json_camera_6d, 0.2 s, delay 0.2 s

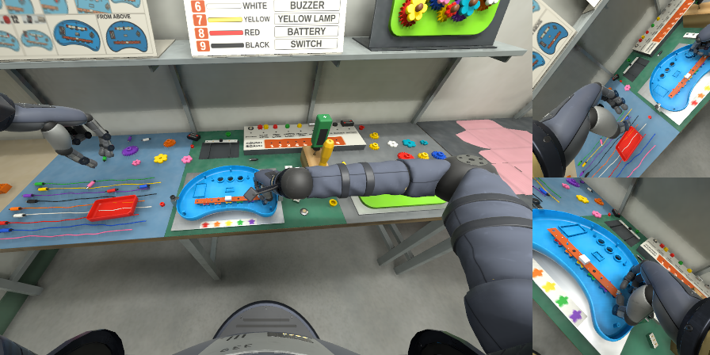R -21 59 602, -17 62 76, -40 -75 52, 5, tips 17 31 107, 18 59 108, 6 44 71, -10 41 64, -22 39 58. L -360 -45 391, 0 66 75, -25 73 -64, 19, tips 15 -30 124, 24 -64 126, 7 -63 126, -10 -40 66, -22 -39 60. Base. Head 0 49. Camera 532, 0 -66 -75
{"right": {"position": [-0.021, 0.059, 0.602], "rotation": [-0.900, 0.214, -0.380, -0.400, -0.752, 0.524], "gripper": 0.005, "thumb": [0.017, 0.031, 0.107], "index": [0.018, 0.059, 0.108], "middle": [0.006, 0.044, 0.071], "ring": [-0.010, 0.041, 0.064], "little": [-0.022, 0.039, 0.058]}, "left": {"position": [-0.360, -0.045, 0.391], "rotation": [0.969, 0.187, -0.162, -0.247, 0.728, -0.639], "gripper": 0.019, "thumb": [0.015, -0.030, 0.124], "index": [0.024, -0.064, 0.126], "middle": [0.007, -0.063, 0.126], "ring": [-0.010, -0.040, 0.066], "little": [-0.022, -0.039, 0.060]}, "base": [0.000, 0.000, 0.000], "head": [0.000, 0.851]}

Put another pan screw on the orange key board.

{"right": {"position": [-0.021, 0.052, 0.593], "rotation": [-0.900, 0.214, -0.380, -0.400, -0.752, 0.524], "gripper": 0.007, "thumb": [0.017, 0.031, 0.107], "index": [0.018, 0.063, 0.108], "middle": [0.006, 0.044, 0.073], "ring": [-0.010, 0.040, 0.066], "little": [-0.021, 0.039, 0.059]}, "left": {"position": [-0.360, -0.045, 0.391], "rotation": [0.969, 0.187, -0.161, -0.247, 0.728, -0.639], "gripper": 0.019, "thumb": [0.015, -0.029, 0.125], "index": [0.024, -0.064, 0.126], "middle": [0.007, -0.064, 0.126], "ring": [-0.010, -0.040, 0.065], "little": [-0.021, -0.039, 0.060]}, "base": [0.000, 0.000, 0.000], "head": [0.002, 0.848]}
